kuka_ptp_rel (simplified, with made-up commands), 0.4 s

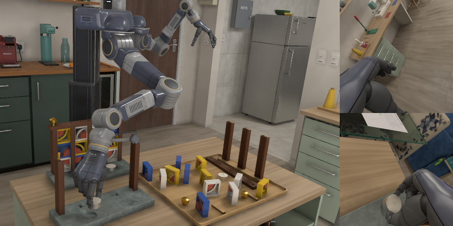R joints 38 63 93 77 -48 -47 -27, 150 -726 77, 0 0 -100, -14 -99 0, 20, tips 15 23 124, 15 71 125, 6 45 63, -10 41 57, -21 39 53. L joints 70 83 -35 100 75 -110 16, 430 382 445, 0 0 -100, -100 0 0, 96, tips 15 12 123, 21 -106 124, 4 -106 125, -13 -107 122, -28 -104 102. Torso joints 610. Base. Camera 402 -1561 604, -6 96 -28, 99 9 7

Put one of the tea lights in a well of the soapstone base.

R: PTP_REL {A1 2.15, A2 -2.03, A3 0.05, A4 -3.13, A5 1.93, A6 1.75, A7 -0.80}
R: GRIP(4.7)
L: PTP_REL {A1 -0.08, A2 0.03, A3 -0.04, A4 -0.01, A5 -0.04, A6 0.02, A7 0.06}
